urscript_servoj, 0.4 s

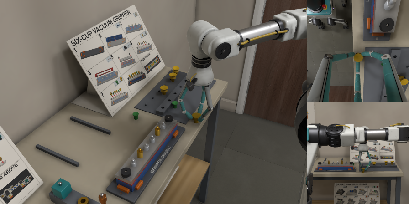R joints 128 88 -125 140 87 -87 82, 401 -376 25, 0 0 -100, 86 -51 0, 24, tips 0 -17 199, 16 10 199, -17 10 199. Torso joints 255. Base. Camera 149 382 659, 39 -71 -59, -88 -47 -2
servoj([2.2354, 1.5337, -2.1890, 2.4356, 1.5184, -1.5109, 1.4289])
rq_move(220)
set_thumb([0.000, -0.017, 0.199])
set_index([0.016, 0.010, 0.199])
set_middle([-0.017, 0.010, 0.199])
set_torso([0.255])
set_base([0.000, 0.000, 0.0000])

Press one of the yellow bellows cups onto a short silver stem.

servoj([2.2962, 1.4881, -2.0874, 2.4427, 1.6595, -1.5943, 1.4740])
rq_move(242)
set_thumb([0.000, -0.006, 0.196])
set_index([0.004, 0.002, 0.195])
set_middle([-0.003, 0.001, 0.195])
set_base([0.000, 0.000, 0.0001])
